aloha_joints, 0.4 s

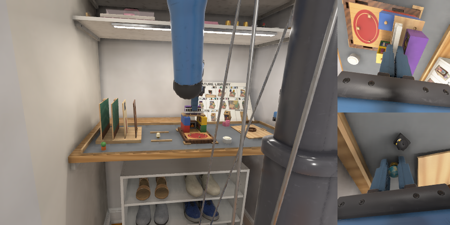R joints 30 1 92 0 -93 -29, 395 -400 21, 0 0 -100, 2 100 0, 20. L joints -22 16 96 0 -112 -69, 495 49 149, 1 -1 -100, 100 -2 1, 7. Torso joints 841. Base. Camera -384 322 328, 96 -15 -22, -15 -99 2
[-0.380, 0.284, 1.673, 0.006, -1.949, -1.212, 0.07, 0.530, 0.023, 1.606, -0.001, -1.626, -0.511, 0.21, 0.841, 0.000, 0.000, 0.000]

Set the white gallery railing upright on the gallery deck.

[-0.383, 0.276, 1.676, 0.004, -1.935, -1.200, 0.05, 0.530, 0.023, 1.606, -0.001, -1.626, -0.511, 0.18, 0.841, 0.000, 0.000, 0.000]
